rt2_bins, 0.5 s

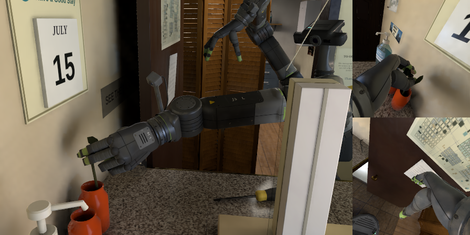R 368 42 1388, 0 0 -100, 100 0 0, 96, tips 15 -12 123, 21 106 124, 4 106 125, -13 107 122, -28 104 102. L 637 646 1259, 89 -2 -46, -10 -99 -14, 4, tips 15 -35 124, 24 -58 125, 7 -49 125, -10 -41 61, -21 -40 55. Camera 387 1175 1522, 13 -94 -31, -99 -13 0

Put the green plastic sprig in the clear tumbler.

0 128 128 128 128 128 128 0 128 128 128 128 128 128 128 128 128 128 128 128 128 128 128 135 132 131 128 128 128 255 128 127 127 127 130 127 127 129 127 128 128 128 128 128 128
